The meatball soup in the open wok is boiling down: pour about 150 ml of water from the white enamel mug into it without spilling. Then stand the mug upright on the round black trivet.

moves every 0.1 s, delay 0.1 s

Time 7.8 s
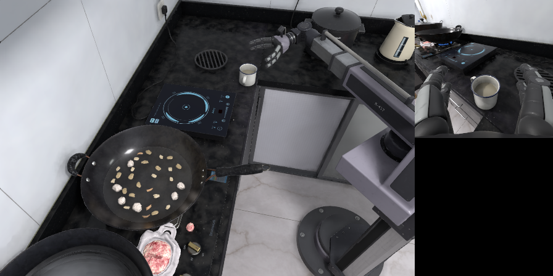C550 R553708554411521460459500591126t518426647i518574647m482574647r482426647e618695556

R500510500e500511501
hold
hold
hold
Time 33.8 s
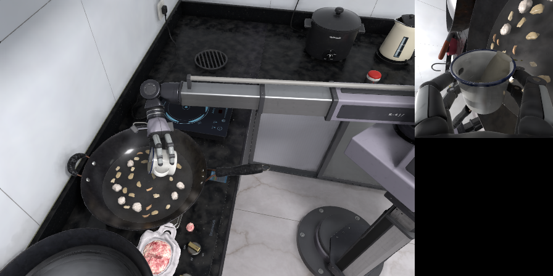C550 R456698391517551416464583543069t518456646i518542647m482544646r482455646e471667441

hold
hold
hold
hold
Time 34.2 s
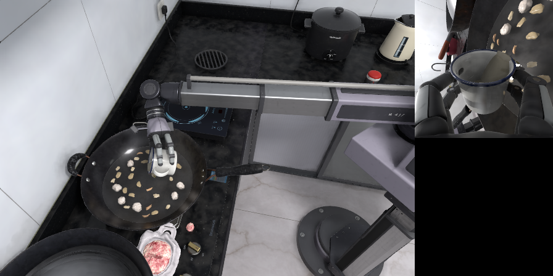C550 R456698391517551416464583543069t518456646i518542647m482544646r482455646e471667441

hold
hold
hold
hold
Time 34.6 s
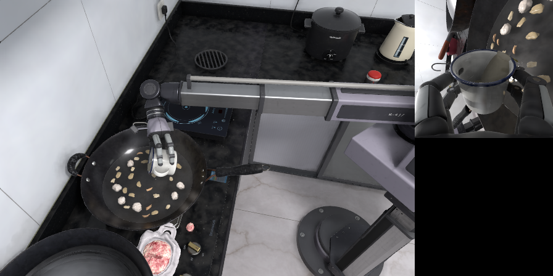C550 R456698391517551416464583543069t518456646i518542647m482544646r482455646e471667441

hold
R500500500500500501500
R500500500500500502500
R501500500500500503500
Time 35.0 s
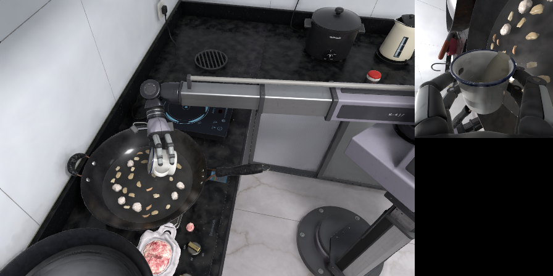C550 R456698391516551416463582543069t518456646i518542647m482544646r482455646e471667441

R501500501499500504500
R501500501499500506500
R501501500499500508500
R503500500499500509500
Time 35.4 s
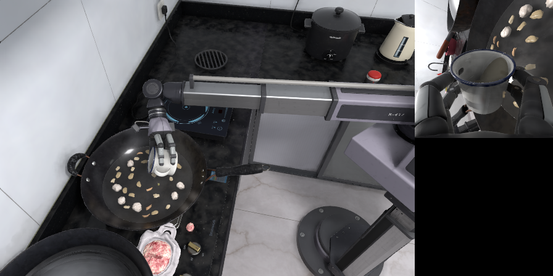C550 R456698391512551415456579542069t518456646i518542647m482544646r482455646e474667441

R503500500499500510500
R503499500499500511500
R502499499498500513500
R502498500498500513500
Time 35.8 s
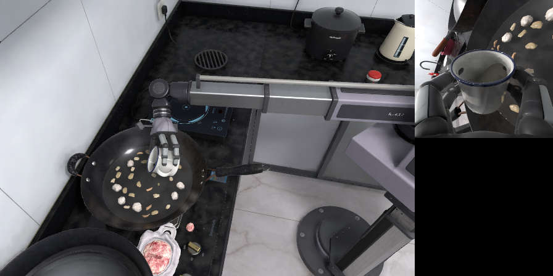C550 R457698391504551414444572541069t518456646i518542647m482544646r482455646e480667441

R502497500498500514500
R501496501498500515500
R501495501498500515500
R500495500498500514500
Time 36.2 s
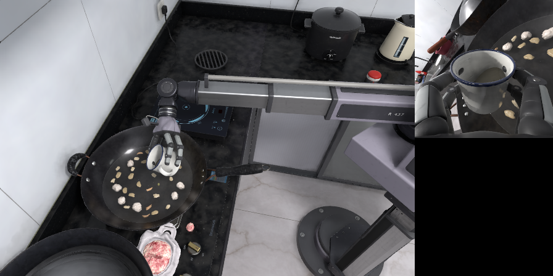C550 R457697391493549413430560539069t518456646i518542647m482544646r482455646e486667442

R500494499498501515500
R499493500498501516500
R500492501498500516500
R499491500498500515500
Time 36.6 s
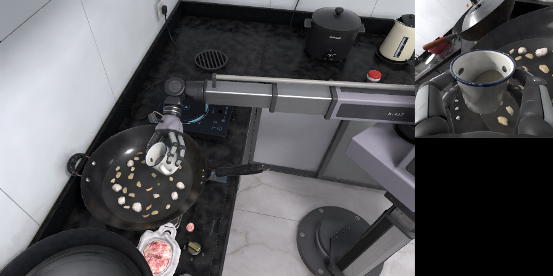C550 R457694391482544412418543538069t518456646i518542647m482544646r482455646e492667442

R499491500498500514500
R499490500498500514500
R498490501498500514500
R497489500498500513500
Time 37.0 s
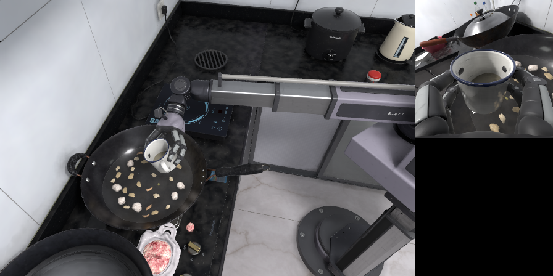C550 R456690391474537411411526537069t518456646i518542647m482544646r482455646e496667443

R496489499498500513500
R496490499498500512500
R497490500498500511500
R498491501498500510500
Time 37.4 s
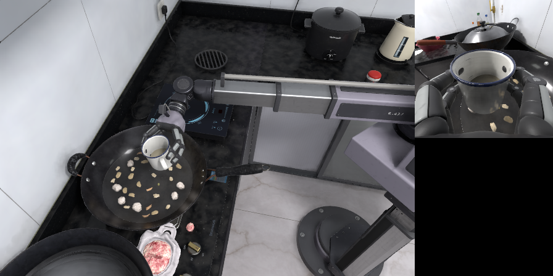C550 R454685391468530410408511536069t518456646i518542647m482544646r482455646e498667443

R498492500498500509500
R498494499499500507500
R498495499499500505500
R499496500500500504500
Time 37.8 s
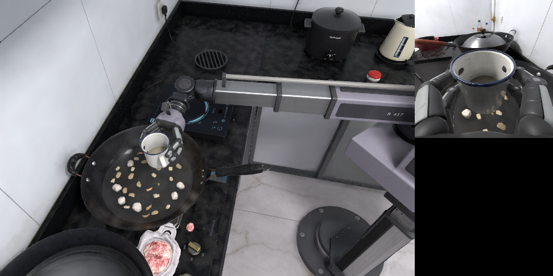C550 R453682391465525409407502536069t518456646i518542647m482544646r482455646e499667443

R500497501
R500498501500500501500
R500499500
hold
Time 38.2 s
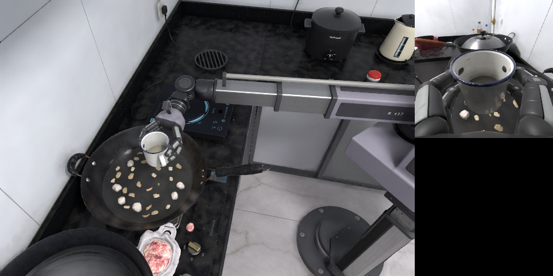C550 R453682391465524410407500536069t518456646i518542647m482544646r482455646e499667443

hold
R500500501
R499500503500501500500
R498500506
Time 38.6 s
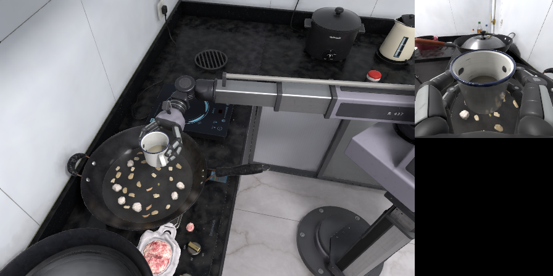C550 R453682391465524410407500537069t518456646i518542647m482544646r482455646e499667444

R498500508
R498500510500501500500
R498500513
R498500516500502500500
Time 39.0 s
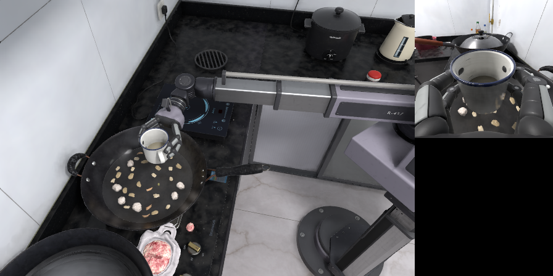C550 R452682395463524410407500538069t518456646i518542647m482544646r482455646e499667447

R496500519500502500500
R496500521500503500500
R495500522
R495501523500503500500
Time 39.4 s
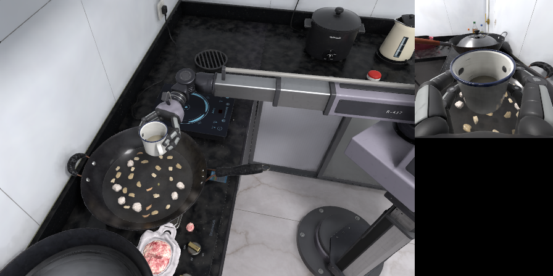C550 R450682404460524411409500541069t518456646i518542647m482544646r482455646e499667454

R495501526500503500500
R496500528500503500500
R496500530500503500500
R496500533500504500500
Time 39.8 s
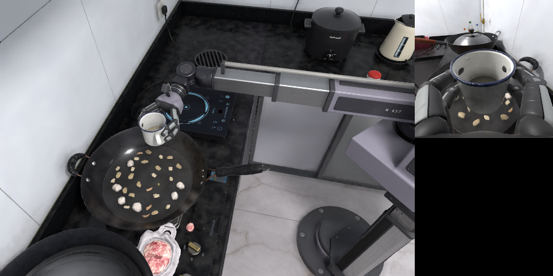C550 R448682416457524413411500545069t518456646i518542647m482544646r482455646e499667463

R497500534500504500500
R497500537500504500500
R497500537500504500500
R497500540500504500500
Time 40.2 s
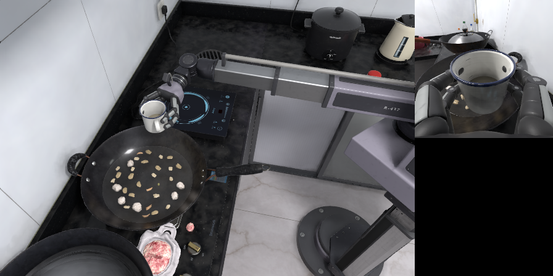C550 R446682431452525416413500550069t518456646i518542647m482544646r482455646e500667475

R498500541500504500500
R498500542500505500500
R499500541500505500500
R500500543500505500500
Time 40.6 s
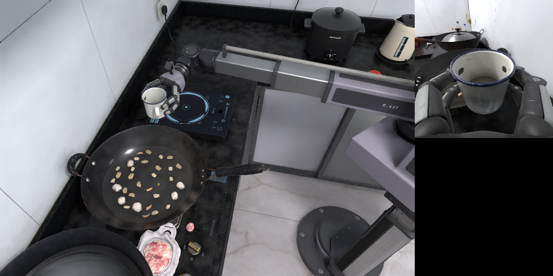C550 R446682448446524419417500555069t518456646i518542647m482544646r482455646e502667489

R500500545500505500500
R501500545500505500500
R502500547500505500500
R504501546500505500500
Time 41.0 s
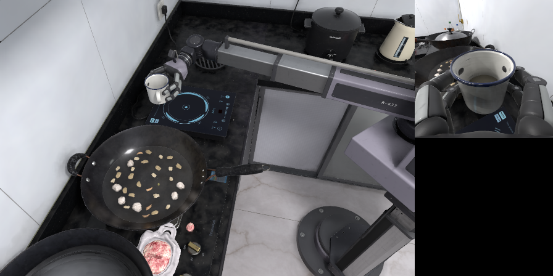C550 R446682467441524423421500561069t518456646i518542647m482544646r482455646e505667504

R505501546500505500500
R507500548500505500500
R508500547500505500500
R509500548500505500500
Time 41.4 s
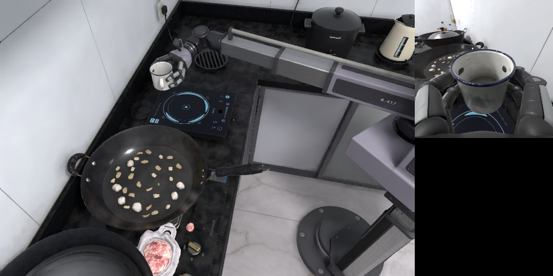C550 R448682487436525428425500567069t518456646i518542647m482544646r482455646e510667519

R511500548500505500500
R511500546500505500500
R512500546500506500500
R513500547500506500500
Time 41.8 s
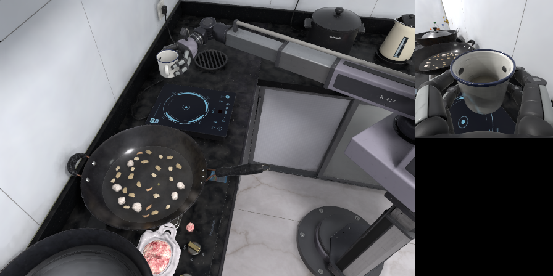C550 R453682507430525433431500572069t518456646i518542647m482544646r482455646e517667534

R513500546500505501500
R513500546500505500500
R513501545500505500500
R515501544500505500500
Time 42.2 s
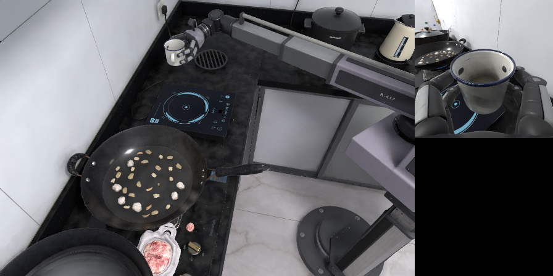C550 R459682526425525438436500577069t518456646i518542647m482544646r482455646e524667548

R516501543500505500500
R517500541500505500500
R518500541500504500500
R519499541500504501500
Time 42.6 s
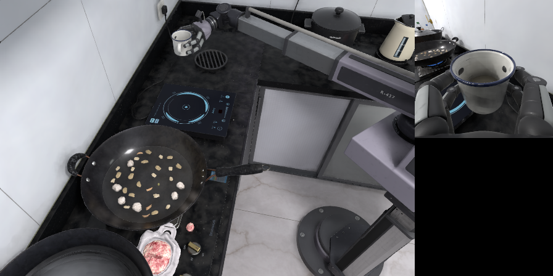C550 R466682544422525443441500581069t518456646i518542647m482544646r482455646e532667562

R519500541500505501500
R519500538500505500500
R520500537500504500500
R519499534500503500500
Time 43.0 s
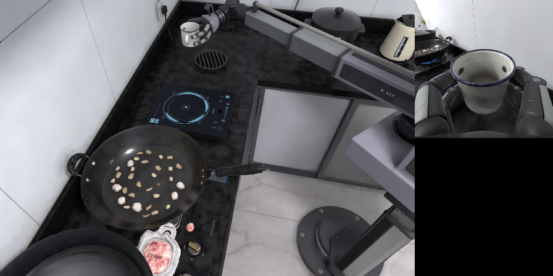C550 R474682561418524448447500585069t518456646i518542647m482544646r482455646e541667574

R519500534500504500500
R518500532500504499500
R518500530501504499500
R518500527501503500500
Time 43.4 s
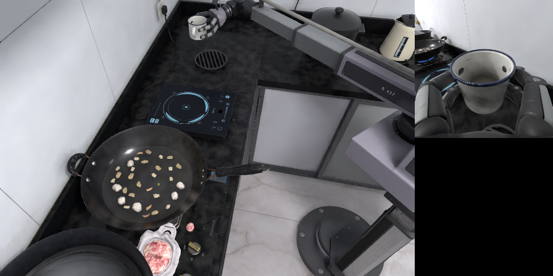C550 R481682574415525453451500587069t518456646i518542647m482544646r482455646e549667583

R518500526500503500500
R516500524500503500500
R514499521500503500500
R512499518500502500500
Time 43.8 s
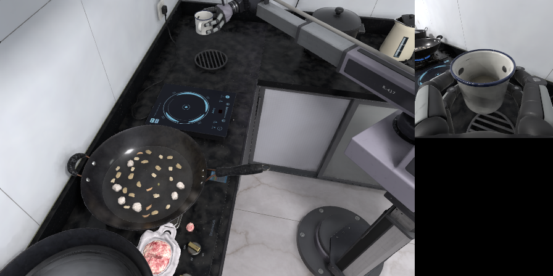C550 R488682584413524456455500589069t518456646i518542647m482544646r482455646e556667591

R511500516500502500500
R511500515500502500500
R510500512
R508500510500501500500
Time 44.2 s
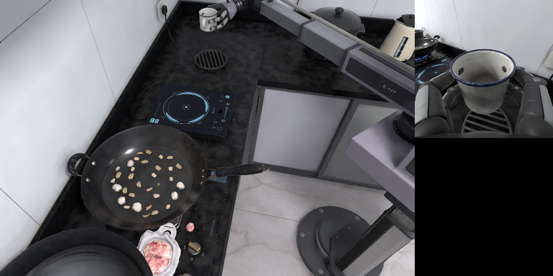C550 R493682591412524458457500590069t518456646i518542647m482544646r482455646e560667595

R507500508
R506500506500501500500
R503500503
R501500501
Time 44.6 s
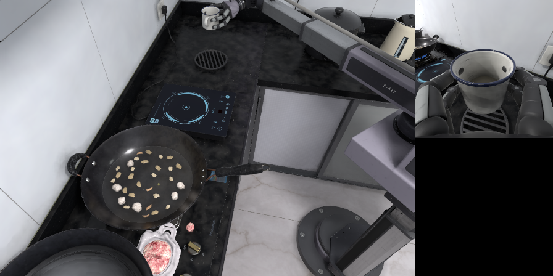C550 R495682593412524460458500591069t518456646i518542647m482544646r482455646e563667597

hold
hold
R500500500
hold
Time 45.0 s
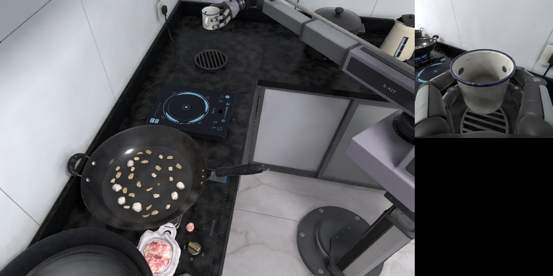C550 R495682593412524460458500591069t518456646i518542647m482544646r482455646e563667597

R500503500e500503500
R500509500e500509500
R500516500e500516500
R500522500e500520500
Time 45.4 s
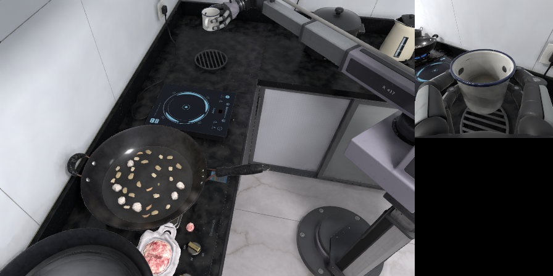C550 R495685593412524460458500591069t518456646i518542647m482544646r482455646e563670597

R501527500e500523499
R500529500e500523499
R500528500e499523499
R500527500e500523499
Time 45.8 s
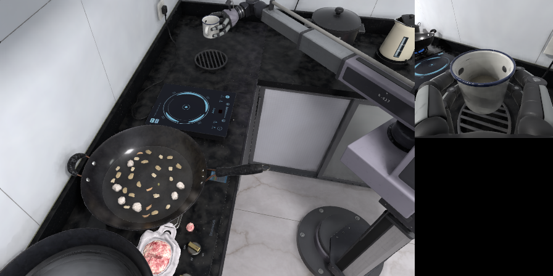C550 R495696593412526460458500591069t518456646i518542647m482544646r482455646e562680597

R501526500e500523500
R501526500e500523500
R500525500e500522500
R500526500e500523500
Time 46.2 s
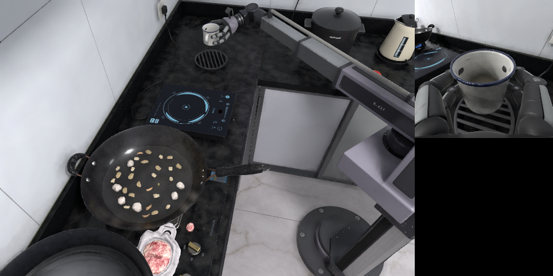C550 R495707593412526460458500591069t518456646i518542647m482544646r482455646e562690597

R500525500e500523500
R500525500e500523500
R500526500e500523500
R500524500e500523500
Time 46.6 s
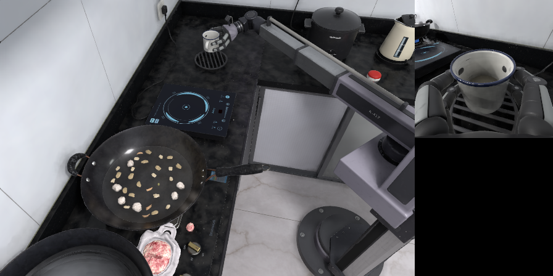C550 R495717593412526460458500591069t518456646i518542647m482544646r482455646e562701597

R500520500e501523500
R500515500e501518500
R500508500e501509500
hold
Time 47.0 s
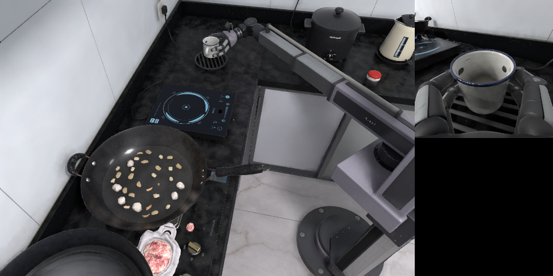C550 R495723593412524459458500591069t518456646i518542647m482544646r482455646e563708597

hold
hold
hold
R500501500
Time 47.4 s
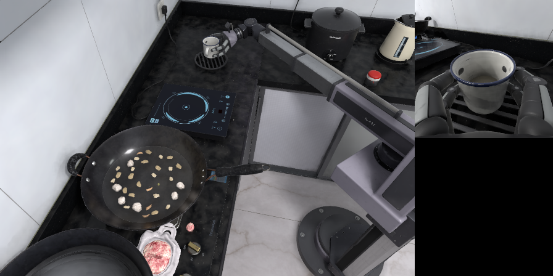C550 R495723593412524459458500591069t518456646i518542647m482544646r482455646e563708597

R500506500e500506499
R500513500e501514499
R500518500e501518499
R501515500e501516499
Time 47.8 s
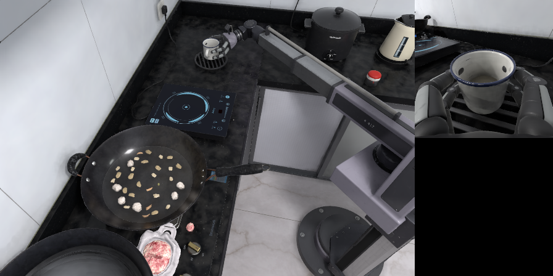C550 R495727594412524459458500591069t518456646i518542647m482544646r482455646e562712597

R501508499e501509499
hold
R500500500
hold
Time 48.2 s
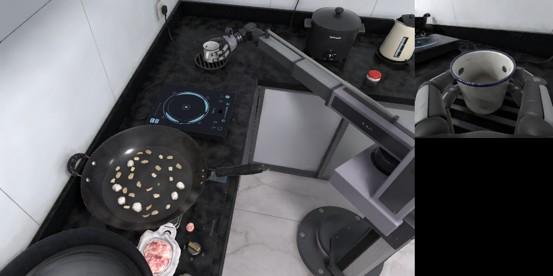C550 R495730593412524460458500591069t518456646i518542647m482544646r482455646e563714597

R500500500
hold
R500501500
R500502500
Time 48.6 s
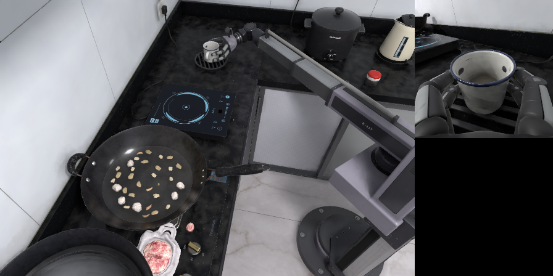C550 R495730593412525460458500591069t518456646i518542647m482544646r482455646e563714597

hold
hold
hold
Rt500526495i500461489m500459490r500542490
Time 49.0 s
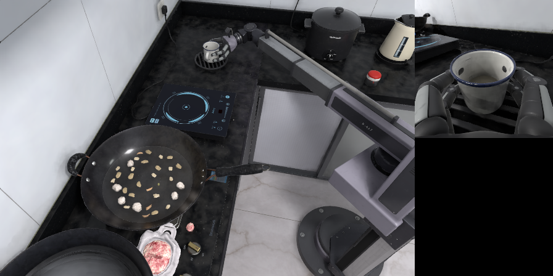C550 R495730593412524459458500591069t519456646i518542647m482544646r482455646e563715597

Rt500506500i500490500m500490500r500510500
Rt500499500i500501500m500501500r500499500
Rt500499500i500501500m500501500r500499500
Rt500499500i500501500m500501500r500499500
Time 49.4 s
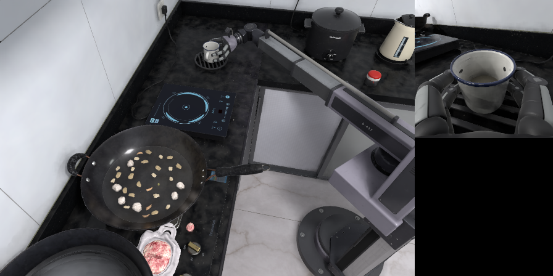C550 R495730593412524460458500591074t519454646i518544647m482547647r482453647e563715597

Rt500498500i500501500m500501500r500499500
Rt500494500i500508500m500506500r500494500
Rt500488500i500514500m500513500r500487500
Rt500485500i500517500m500515500r500484500
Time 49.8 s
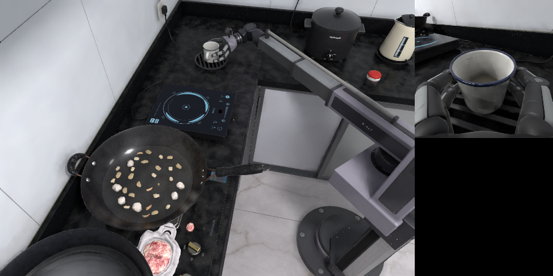C550 R495730593412524459458500591088t519447647i518552647m482553647r482447647e563715597

Rt500483500i500517500m500516500r500483500
Rt500485500i500516499m500515499r500485499
Rt500492501m500510500
Rt500494500m500505500r500496500
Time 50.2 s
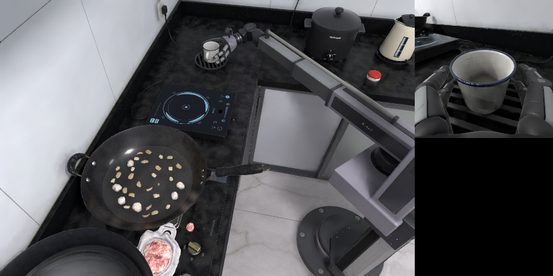C550 R495730593412524459458500591126t519428647i518572646m482573646r482427646e563715597

Rt500498500
hold
hold
hold
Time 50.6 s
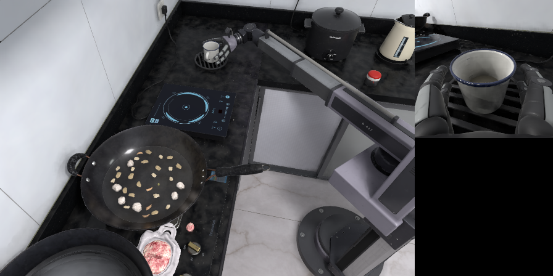C550 R495730593412524459458500591126t519426647i518574646m482574647r482426647e563715597

hold
R501500501
R504500502
R506500503
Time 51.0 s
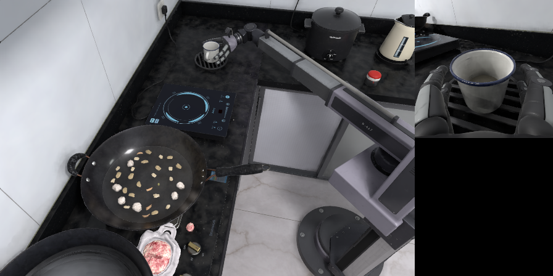C550 R496730594412524460458500591126t519426647i518574646m482574647r482426647e563715598

R509500504
R511501505
R514501506
R516500508
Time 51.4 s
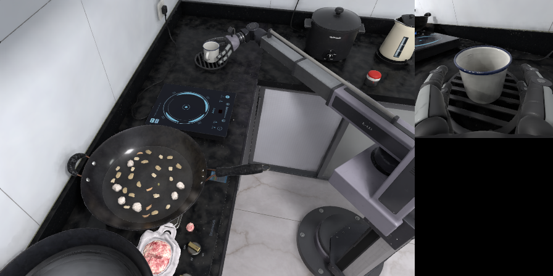C550 R500730596412525460458500591126t519426647i518574646m482574647r482426647e567715599

R519500508
R520500508
R518500508
R516500509
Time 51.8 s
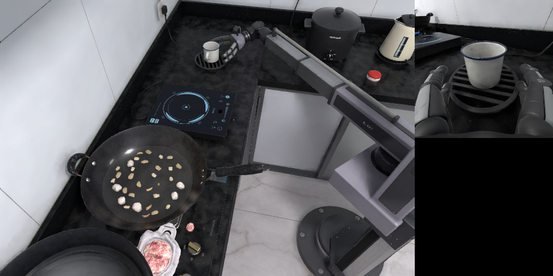C550 R508730599412524460458500591126t519426647i518574646m482574647r482426647e574715602

R515500508
R513500506
R509500504
R506500503
